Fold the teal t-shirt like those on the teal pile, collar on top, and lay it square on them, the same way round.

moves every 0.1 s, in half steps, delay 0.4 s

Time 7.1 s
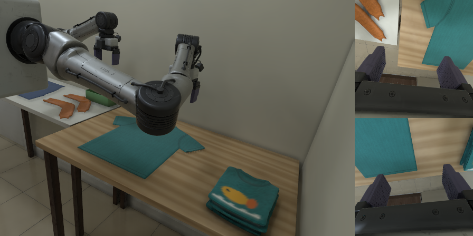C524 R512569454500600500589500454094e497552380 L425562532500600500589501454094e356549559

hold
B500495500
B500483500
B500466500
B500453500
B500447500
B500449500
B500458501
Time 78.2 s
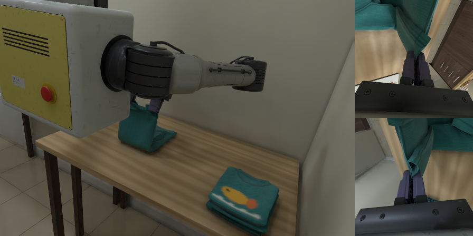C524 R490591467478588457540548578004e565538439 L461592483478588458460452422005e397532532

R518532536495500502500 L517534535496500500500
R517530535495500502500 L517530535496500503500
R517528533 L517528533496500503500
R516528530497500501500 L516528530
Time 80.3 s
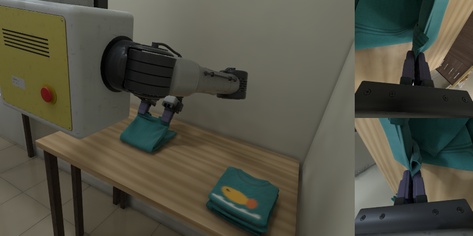C524 R503612491474582450537557573004e555550448 L473613507474583450462444426005e409547529

R514526527 L515526525
R515526525 L515526525
R515526525503500499500 L515526525503500499500
R514524522 L513524524
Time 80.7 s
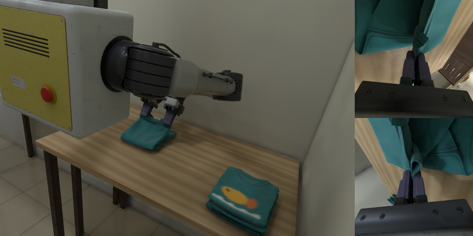C524 R505616495474582450537557573004e552553450 L476618511474583451462444426005e412550527

R512522521 L512522521
R509518518 L509520518
R508516515 L508516515
hold
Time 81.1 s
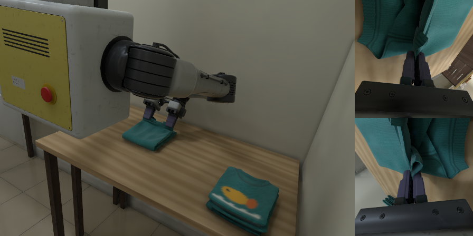C524 R508622500474583450538556574004e548556453 L479623517475583451462445426005e417553525

R501504503 L501504503
hold
hold
hold
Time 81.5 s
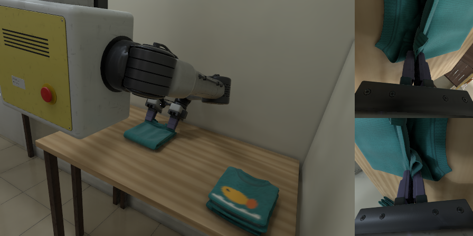C524 R511626504474583451538556574004e544558455 L481627520475584452462445425005e421556523

R502500501503500499514 L500498500501502498513
hold
hold
R499500502
hold
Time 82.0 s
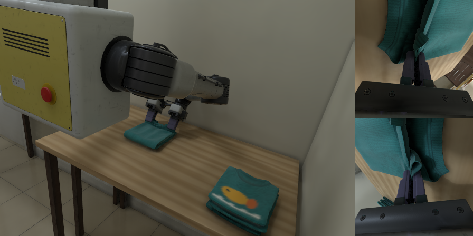C524 R511627505474583451538555574004e543558455 L481628521475584452462446425005e421557522

L502500501
R504502506505500498500 L504500506506500496500
R507502512512500494500 L507502512512500494500e501486503
R510502520515500492500 L510502520514500494500
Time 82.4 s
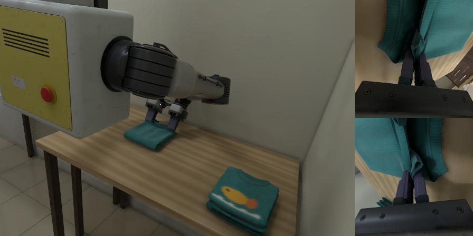C524 R511627505475584452538554575011e544558455 L481627521475584452461446425012e421556523

R513502524515500492500 L513500524515500492500
R513502524518500491500 L513502524518500491500
R513500524519500489500 L512502526520500490500
R512502526518500491500e505484503 L513502524519500489500
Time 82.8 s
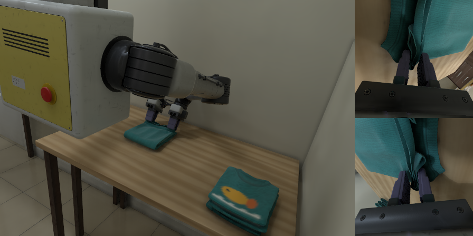C524 R511627506476586455539551577018e544558455 L482628522477587456460450423018e421555523

R512502526518500491500 L513500524518500491500
R511494523518500491500 L510494525518500491500
R510484520518500491500 L512482521518500491500e495474506
R510472516520500492500 L510470516518500491500
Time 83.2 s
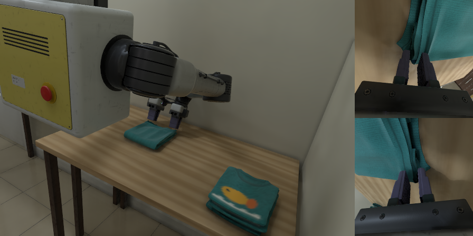C524 R514627511483592466542538582018e545556455 L485628527482593467457462418018e421553523

R506460512520500492500 L506458510518500491500
R502450501518500491500 L499450502518500491500
R495444491518500491500 L494444490518500491500
R493444483515500492500 L489446481515500492500e466448515
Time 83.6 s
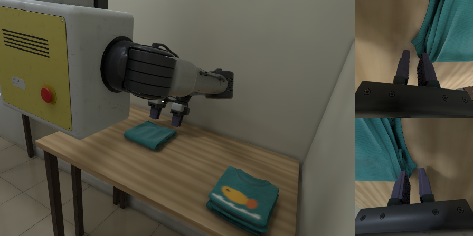C524 R516626516489597478544525586018e546552455 L487627532489597479455476414018e419550525

R491452478512500494500 L489454477512500493500
R492472485506500496500 L492472485
R496490494
L500500500
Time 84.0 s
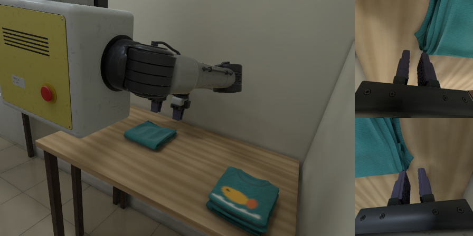C524 R517616517496600491546510589018e552544452 L488617533496600492454491412018e414541528

hold
R500500496500502500526 L501500498500502500526
R492500476500512500500e512492488 L500502500500512500500
R487502454500524500500 L502502501502522501500
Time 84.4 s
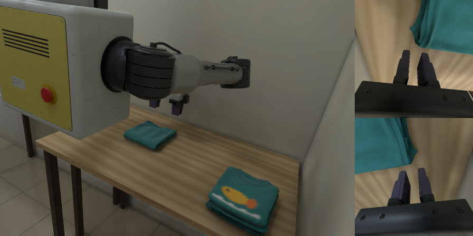C524 R515610514499600497546503589018e556540449 L486610529499600498454497411018e410535529

R484504441500528500500 L503502499503528499500
R482504440500530500500 L504502497501528498500
R480504444501530498500 L501504498501528498500
R481504448501530498500e516496481 L503504499500528500500
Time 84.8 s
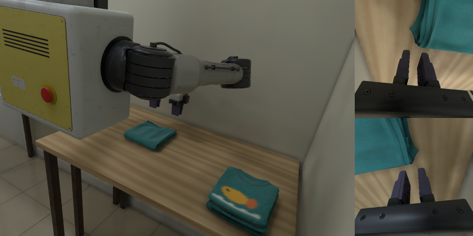C524 R515610512499600497549503587018e557539448 L486610530499600498451497413018e410535529

R484504450500528500500 L504504497500530500500
R485504453500528500500 L506504496501530498500
R486506455500530500500 L507506495501528498500
R485504457500530500500 L507504495503528499500
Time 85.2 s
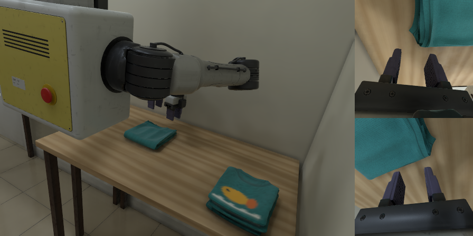C524 R511611500499600498566502575042e562539443 L487611529500600499434499425044e410536529

R485504462500530500500 L509504495503528499500
R485504466501528498500e505502494 L510506494500528500500
R487506472501528498500 L508506493499530502500e512500497
R488506474500530500500 L508504493501530503500
